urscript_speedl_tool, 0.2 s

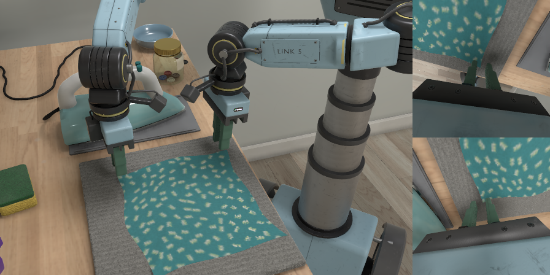R -167 573 624, 0 100 -3, 38 -3 -93, 20. L 32 572 699, -6 100 -6, -38 3 92, 20. Camera 618, 0 63 78, 100 0 0

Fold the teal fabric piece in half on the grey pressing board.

speedl(in_tool([0.011, 0.012, 0.063, 0.00, 0.00, 0.00]), a=5) # right
rq_move(208) # right
speedl(in_tool([-0.014, -0.008, 0.062, 0.00, 0.00, 0.00]), a=5) # left
rq_move(209) # left
